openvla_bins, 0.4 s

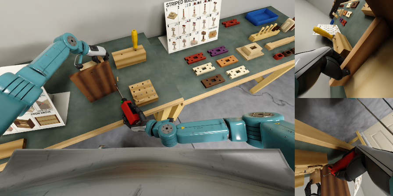R -82 56 599, -53 -75 40, -60 67 45, 36, tips 16 21 124, 22 71 125, 5 73 126. L -258 -208 731, -14 24 96, -86 45 -24, 11, tips 16 -34 124, 21 -60 125, 5 -61 125. Base. Head 0 62. Camera 1410, 0 -47 -88

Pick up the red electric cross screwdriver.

126 126 128 128 128 128 56 128 128 128 128 128 128 128 128 128 128 128 128 128 128 128 1 128 128 128 128 128 128 128 128 128 128 128 128 128 128
